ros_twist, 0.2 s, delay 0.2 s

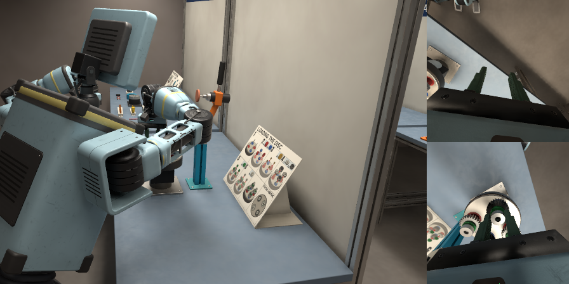R 454 94 213, 0 0 -100, -66 75 0, 29. L 388 425 255, 0 -1 -100, 13 99 -1, 48. Base. Camera -477 -1002 719, 73 61 -32, 65 -75 6

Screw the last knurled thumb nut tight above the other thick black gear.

right_twist: {linear: {x: 0.000, y: 0.000, z: 0.000}, angular: {x: -0.04, y: -0.02, z: -1.98}}
right_gripper: {position: 0.000}
left_twist: {linear: {x: 0.000, y: 0.000, z: 0.000}, angular: {x: 0.00, y: 0.00, z: 0.00}}
left_gripper: {position: 0.048}
cmd_vel: {linear: {x: 0.000, y: 0.000}, angular: {z: 0.00}}
